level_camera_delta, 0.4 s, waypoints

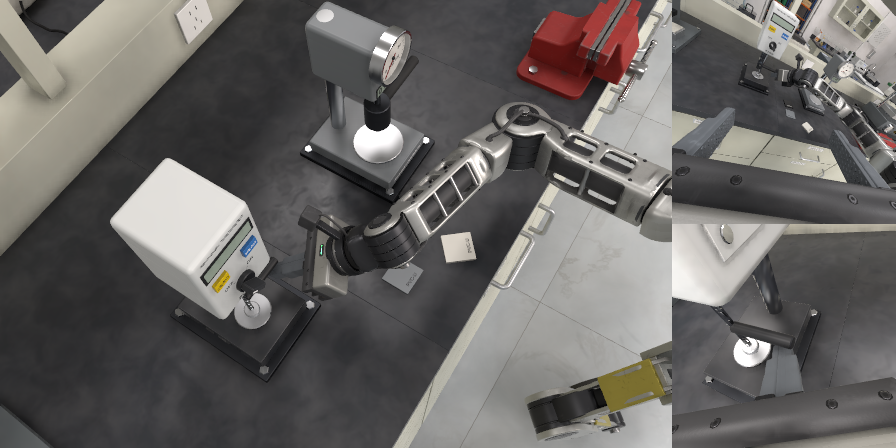R -157 868 370, -82 57 5, 6 0 100, 0. L 211 681 -3, -62 28 73, 67 -29 68, 110. Camera 953, -7 89 46, 100 8 0

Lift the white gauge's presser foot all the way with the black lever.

R499464500500500500501 L500500500
